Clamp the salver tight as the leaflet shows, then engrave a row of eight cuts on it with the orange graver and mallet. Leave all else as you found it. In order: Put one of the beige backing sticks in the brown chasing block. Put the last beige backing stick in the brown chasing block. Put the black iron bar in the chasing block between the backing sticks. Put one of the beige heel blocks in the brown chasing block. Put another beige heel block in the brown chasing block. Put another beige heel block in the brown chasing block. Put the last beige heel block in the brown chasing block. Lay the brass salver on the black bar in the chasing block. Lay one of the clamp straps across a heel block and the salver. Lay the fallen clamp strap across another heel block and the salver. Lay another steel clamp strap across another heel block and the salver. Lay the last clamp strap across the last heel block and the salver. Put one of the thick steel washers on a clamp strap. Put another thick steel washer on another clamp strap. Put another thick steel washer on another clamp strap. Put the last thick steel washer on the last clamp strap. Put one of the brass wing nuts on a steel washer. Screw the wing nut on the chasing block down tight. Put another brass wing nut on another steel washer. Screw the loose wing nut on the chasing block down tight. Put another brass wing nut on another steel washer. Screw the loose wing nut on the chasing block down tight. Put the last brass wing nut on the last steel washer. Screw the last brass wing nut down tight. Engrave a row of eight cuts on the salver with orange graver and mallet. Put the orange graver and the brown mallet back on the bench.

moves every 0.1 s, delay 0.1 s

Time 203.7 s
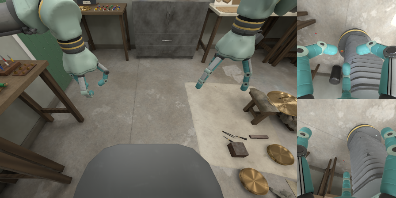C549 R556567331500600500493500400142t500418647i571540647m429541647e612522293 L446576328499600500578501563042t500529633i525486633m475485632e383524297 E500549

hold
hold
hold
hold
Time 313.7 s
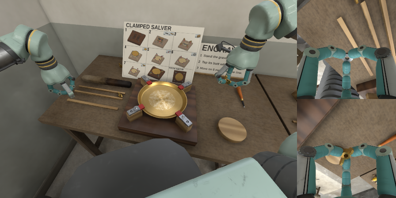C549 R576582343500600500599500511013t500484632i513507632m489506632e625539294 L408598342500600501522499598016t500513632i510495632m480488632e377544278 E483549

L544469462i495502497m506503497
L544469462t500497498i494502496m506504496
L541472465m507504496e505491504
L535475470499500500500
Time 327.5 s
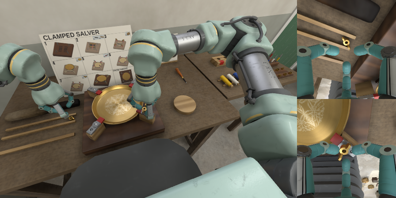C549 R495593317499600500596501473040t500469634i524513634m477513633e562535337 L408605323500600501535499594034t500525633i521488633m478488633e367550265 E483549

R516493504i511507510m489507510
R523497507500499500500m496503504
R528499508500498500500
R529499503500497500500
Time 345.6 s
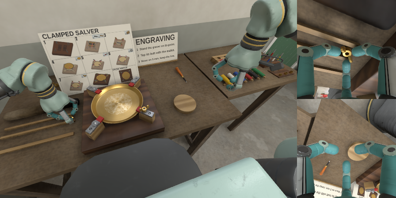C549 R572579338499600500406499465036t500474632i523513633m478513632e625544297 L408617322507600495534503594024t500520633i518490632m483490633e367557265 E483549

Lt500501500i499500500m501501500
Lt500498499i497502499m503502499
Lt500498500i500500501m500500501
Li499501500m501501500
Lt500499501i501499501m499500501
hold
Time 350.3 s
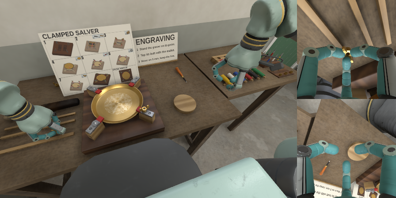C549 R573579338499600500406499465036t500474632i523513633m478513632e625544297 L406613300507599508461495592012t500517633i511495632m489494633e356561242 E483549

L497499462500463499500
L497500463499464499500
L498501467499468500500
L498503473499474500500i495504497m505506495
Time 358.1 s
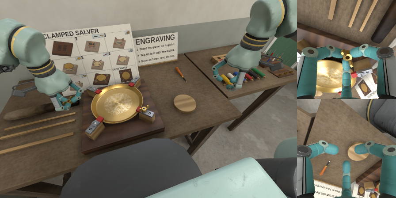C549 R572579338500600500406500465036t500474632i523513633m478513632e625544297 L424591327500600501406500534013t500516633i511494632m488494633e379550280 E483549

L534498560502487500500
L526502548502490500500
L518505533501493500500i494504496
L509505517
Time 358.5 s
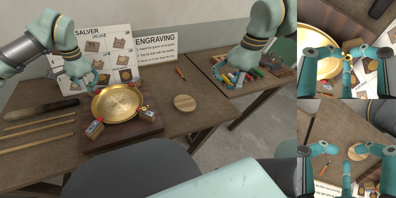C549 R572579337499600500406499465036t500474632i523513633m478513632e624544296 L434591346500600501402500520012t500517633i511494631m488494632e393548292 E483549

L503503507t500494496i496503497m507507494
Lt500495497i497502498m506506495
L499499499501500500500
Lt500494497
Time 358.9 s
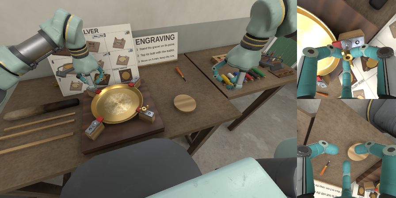C549 R572579337500600500406500465036t500474632i523513633m478513632e624544297 L436592350500600502402500518013t500517633i512494631m488494632e395549293 E483549

hold
L498500497
L496502493
L495503491500499501500
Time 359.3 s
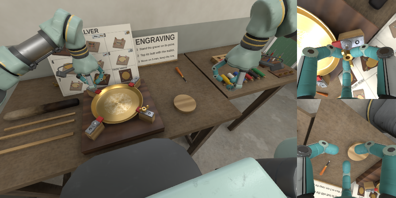C549 R572579337499600500406499465036t500474632i523513633m478513632e624544297 L436592349500600502402499518013t500517633i512494631m488494632e394549293 E483549

L497504493
L498505496
L499506498
L499505498500506500500
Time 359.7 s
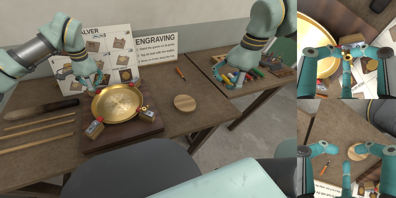C549 R572579338499600500406499465036t500474632i523513633m478513632e624544297 L435594348499600502402498517013t500517633i512494631m488494632e393551292 E483549

L500503498500515500500
L500501498500527500500
L500500498500538500500
L500500498500547500500t500493496i496504497m507506495e498495498
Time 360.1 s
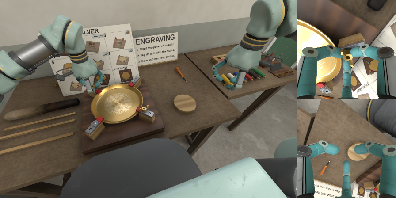C549 R572579338499600500406499465036t500474632i523513633m478513632e625544297 L435595348499600502407498535013t500517633i511493632m488495632e393550292 E483549

L500499498500553500500t500492495i495505496m508506494
L499499498500555500500
L499499498500555500500m508504495
L499499498500551500500
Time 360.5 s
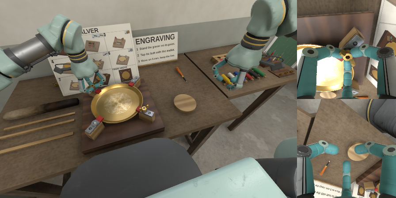C549 R572578337499600500406499465036t500474632i523513633m478513632e624544297 L435595347500600502442498582012t500517633i512493631m488496632e391546291 E483549

L499499499500545500500
L499499499500534500500
L499499499500521500500
hold
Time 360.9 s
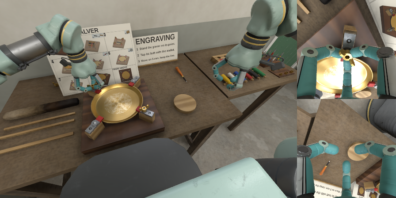C549 R572578338499600500406499465036t500474632i523513633m478513632e624544297 L435595347501600502487499599012t500516632i512493632m489496632e391543291 E483549

Li495507496m508504495
hold
hold
L500498499t500494497i496505497m506503497
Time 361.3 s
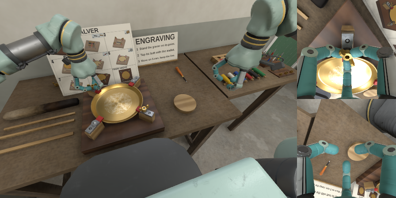C549 R572578338499600500406499465036t500474632i523513633m478513632e624544297 L435595347501600501492499600012t500516632i512493632m489496632e391543291 E483549

L500496499t500498499i498502499m502501499
L500494499t500501500i501500500m499500500
L500492499t500502500i502499500m498499500
L499490499t500503499i503499499m497499499
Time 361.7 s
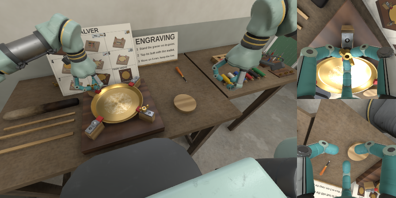C549 R572578338499600500406499465036t500474632i523513633m478513632e624544297 L435594347501600501492499600016t500518633i514492633m487495632e391542291 E483549

L499489498t500504499i503499499m496498499
L499487495t500511500i511494500m488492500
L500486492499500501500t500515505i520489506m482488507
L505488488t500519512i521488514m479486514
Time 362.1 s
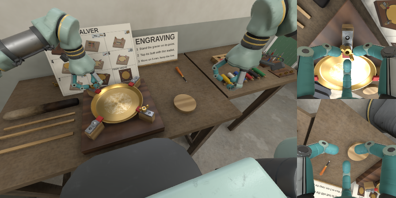C549 R572578337499600500406499465036t500474632i523513633m478513632e624544297 L435590346501600501492499600038t500528634i524486634m477488633e391540290 E483549

L510493484t500515513i514492513m485490513
L515497479499499500500
L516499477500498500500e498507500
L512499474500497500500
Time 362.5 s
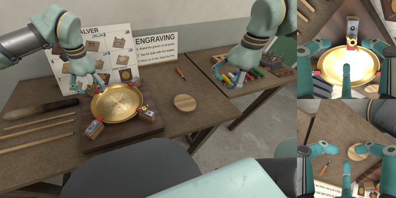C549 R572579338499600500406499465036t500474632i523513633m478513632e624544297 L439589341500600501491499600071t500543647i538478646m462478646e391539290 E483549

L505500473500497500500t500500499
L495500474499497500500t500499499
L486500478499497500500
L479499487499497500500t500497500
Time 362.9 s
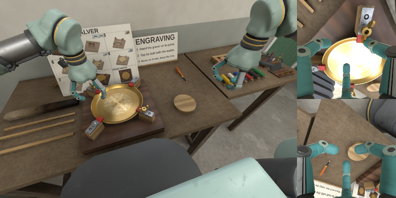C549 R572579337499600500406499465036t500474632i523513633m478513632e624544297 L439589333500600501488499599073t500547646i538478646m462478646e386541287 E483549

L476499497500497499500t500496500
L477499509500497500500t500496500
L482499518500497500500
L492499523500497500500
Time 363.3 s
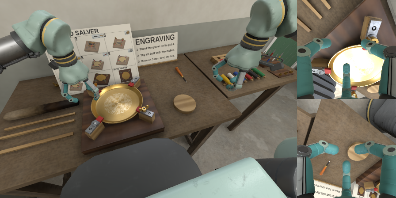C549 R572579338499600500406499465036t500474632i523513633m478513632e624544297 L432589335500600500485500599069t500540646i538478646m462478646e383541284 E483549

L503500524500497500500t500503500
L514500520501497500500
L522499513501497500500t500506501
L526499502500497500500t500506501
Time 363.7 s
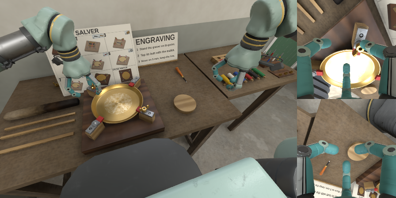C549 R572579338500600500406499465036t500474632i523513633m478513632e625544297 L435590342500600500481500598070t500541646i538478646m462478646e389541289 E483549

L525499491500497500500t500505501
L519499481
L510499475500498500500
L499499474500498500500t500498499
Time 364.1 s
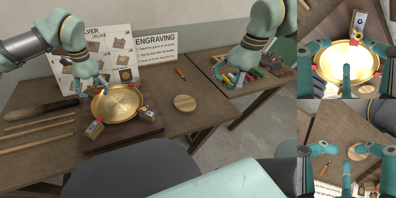C549 R572579337499600500406499465036t500474632i523513633m478513632e624544296 L441590338500600500478500598075t500549647i538478646m462478646e390541290 E483549

L489499477500497500500t500496499
L481499485500497500500t500494499
L476499494500497499500t500493499
L476499505500497499500e491504493
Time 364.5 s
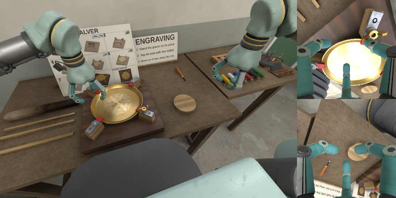C549 R572579337499600500406499465036t500474632i523513633m478513632e624544297 L437590332500600501476499597071t500544646i538478646m462478646e385542286 E483549

L479500514500496500500t500497500
L489500522500496500500t500500501
L498499524t500502501
L502499518500498500500t500505501
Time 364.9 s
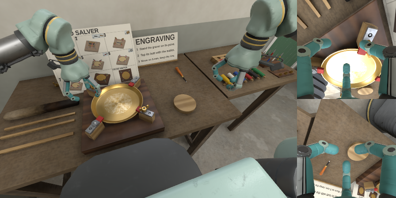C549 R572579338500600500406499465036t500474632i523513633m478513632e624544297 L433590338500600500472500596067t500538646i538478646m462478646e386542287 E483549

L502499510t500507501
Lt500507501
hold
Lt500504500
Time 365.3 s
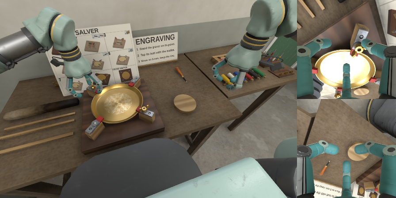C549 R572579338499600500406499465036t500474632i523513633m478513632e624544297 L433590341500600500471500596071t500544647i538478646m462478646e388542288 E483549

Lt500503500
Re499497502 L505499501
L513499504500499500500
L520499503500498500500
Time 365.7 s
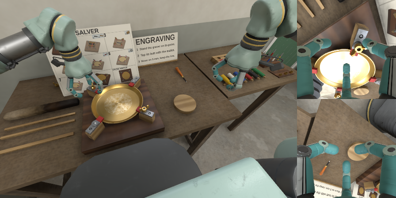C549 R572580338500600500406500465036t500474632i523513633m478513632e625545297 L435591342500600500470500596072t500545647i538478646m462478646e389542289 E483549

L525500498500497500500
L523499489
L517499481501498500500t500499500
L507499475501498500500t500497500
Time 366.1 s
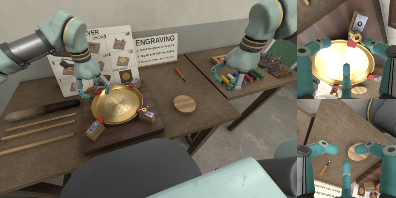C549 R572581337499600500406499465036t500474632i523513633m478513632e624545296 L442592340500600500468500595074t500548647i538478646m462478646e392543291 E483549

L497499474500497500500t500495500
L487499478500497500500
L479499486499497500500t500494499
L476499496500497500500t500494499
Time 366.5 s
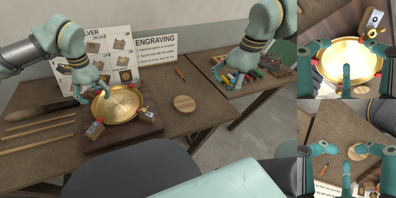C549 R572580337499600500406499465036t500474632i523513633m478513632e624545296 L440592333500600501465499594072t500545647i538478646m462478646e387544287 E483549

L476499507500497500500
L481500516500496500500
L490500523
L502500524500497500500t500504501
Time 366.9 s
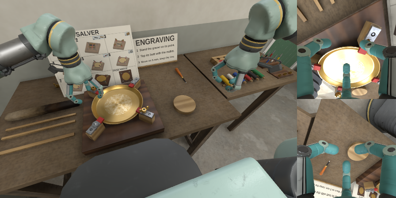C549 R572580338499600500406499465036t500474632i523513633m478513632e625545297 L434592337500600500462500592068t500538646i538478646m462478646e386544287 E483549

L513499522500497500500t500506501
L520499514500497500500t500507501
L525499504501497500500t500506501
L525499493501497500500t500504501
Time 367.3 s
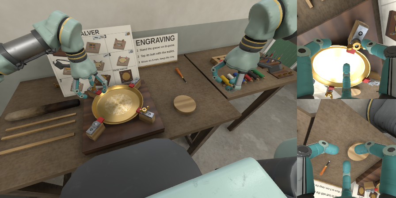C549 R572581338500600500406499465036t500474632i523513633m478513632e625545296 L439592343500600500458500591072t500545647i538478646m462478646e392543291 E483549

L521499483
L512499476500498500500
L501499474500498499500t500497499
L490499477500497499500t500495499e485507490
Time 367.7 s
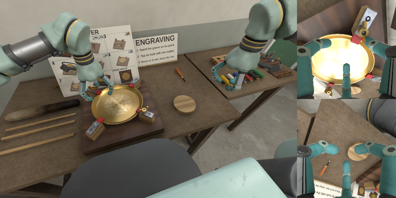C549 R572581337499600500406499465036t500474632i523513633m478513632e624545296 L444592337499600501456499590075t500549647i538478646m462478646e391544291 E483549

L482499483500497499500t500494499e483507488
L476499492499497500500t500494499
L475499503499497500500
L479499514500496500500t500498500
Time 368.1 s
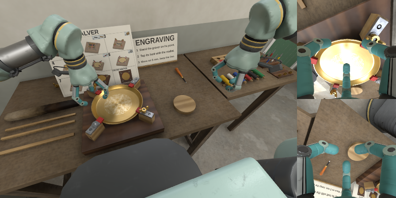C549 R572580338499600500406499465036t500474632i523513633m478513632e624545297 L438592334500600500453500589070t500541646i538478646m462478646e386545287 E483549

L487499521500496500500t500501500
L498499524t500503501
L509500523500497500500t500505501
L513500520t500506501
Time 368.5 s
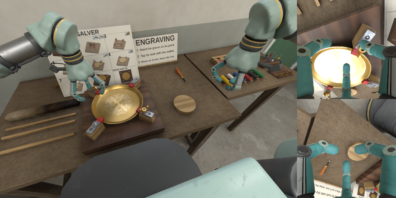C549 R572580338500600500406500465036t500474632i523513633m478513632e625545297 L436592341500600500450500587069t500540646i538478646m462478646e389544289 E483549

L509499517t500506501
L500498514
L490497511501500500500t500502500
L486497508t500499500
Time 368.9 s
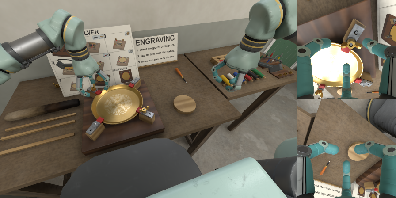C549 R572580337499600500406499465036t500474632i523513633m478513632e624545296 L437592346500600500449500586073t500546647i538478646m462478646e393544292 E483549

L488497504
hold
hold
hold
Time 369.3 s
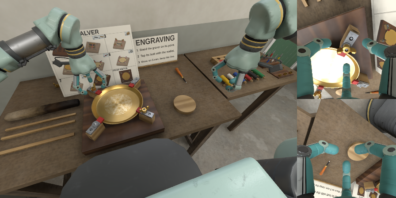C549 R572580338499600500406499465036t500474632i523513633m478513632e624545297 L434591348500600500449500586072t500545647i538478646m462478646e392543291 E483549

L500503498500498500500t500495495i497502495m504502495
L500507498500497500500t500491491i490506486m510506486
L500512498499497500500t500489488i490506487m510506487
L499514498t500489490i491505491m508505491
L499511498500499500500t500492497i497502501m503502501
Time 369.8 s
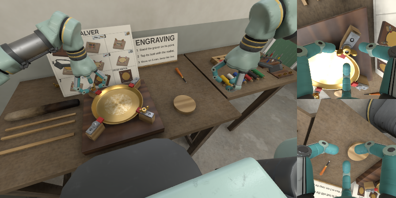C549 R572580338499600500406499465036t500474632i523513633m478513632e625545297 L434595348500600500446500584046t500532635i527485633m473485633e392545292 E483549

Lt500504503i499500499m501501499
Lt500501499i499501499m502501499
L500499499
Lt500496496
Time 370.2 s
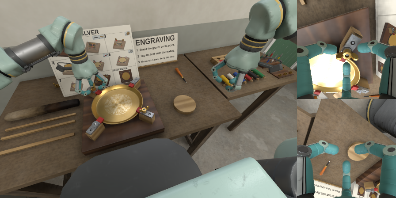C549 R572580337499600500406499465036t500474632i523513633m478513632e624545297 L434596348500600500446500584042t500531634i525486633m476486633e392547291 E483549

Lt500499499i496502499m504502499
Lt500499499i497501500m503501500
Lt500493500i496502500m504502500
Lt500494500i496502501m504502501
Lt500495500i496502500m504502500
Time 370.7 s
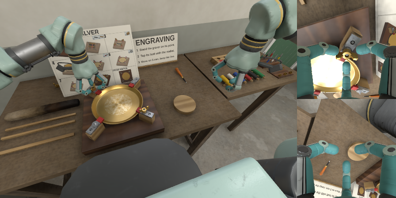C549 R572580337499600500406499465036t500474632i523513633m478513632e624545297 L434596348500600500446500584034t500526633i521488632m479488632e392547291 E483549

Lt500497500i496502500m504503500
Lt500497500i500500499m504503500
Lt500496500i501499500m504503500
Lt500496500i501499500m504502500
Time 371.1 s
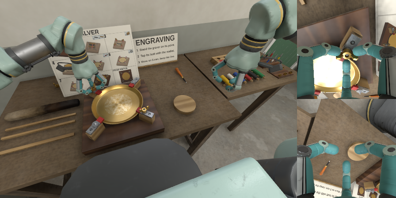C549 R572580338499600500406499465036t500474632i523513633m478513632e625545297 L434596348500600500446500584026t500522633i519489633m484491633e392547292 E483549

Lt500496500m505502500
Lt500496500m505502500
Lt500501500m504503500
Lt500496497i493504496m506504495
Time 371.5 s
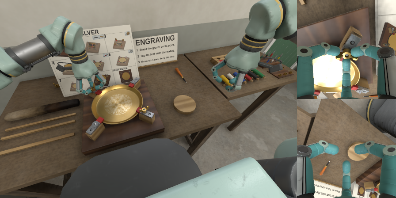C549 R572580337499600500406499465036t500474632i523513633m478513632e625545296 L434596348500600500446500584021t500518633i520489633m488493634e392547291 E483549

L499499498500511500500t500490493i485508491m513508489
L499499499500532500500t500487491i484509489m515509486
L500498498500551500500t500487491i487505492m516509486
L500498498500562500500t500487491i488502493m518511484e502491501
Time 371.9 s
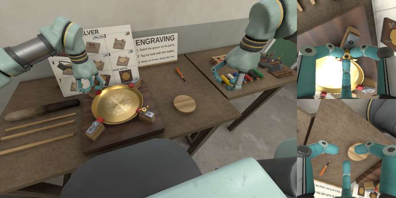C549 R572580337499600500406499465036t500474632i523513633m478513632e625545296 L434597348500600500471500596014t500516632i515496629m489493632e392545291 E483549

L500498498500566500500t500490493i491499496m514511487
L500498498500567500500i490499496m515512486
L500498498500567500500m514512486
L500498498500567499500t500489492i489500495m516513484
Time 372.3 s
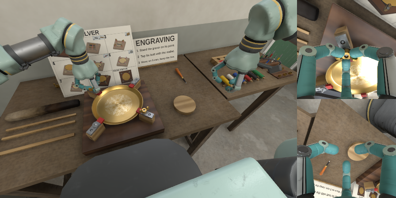C549 R572581337500600500406499465036t500474632i523513633m478513632e625545296 L434597348499600500544500590014t500516632i514495629m488493632e392542291 E483549

L500498498500568499500t500487490i487501493m519514481
L501498498500568499500t500486489i486502492m521515479
L501498497500568500500i485507488m522512481
L501498497500568500500
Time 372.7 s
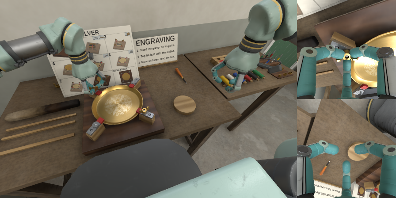C549 R572581337500600500406499465036t500474632i523513633m478513632e625545296 L434597348500600500594500534014t500516632i511493629m485494633e393537290 E483549

L501498496500568500500m524511480e503493500
L501498495500568500500e502496500
L500498494500565500500
L499498493499558500500
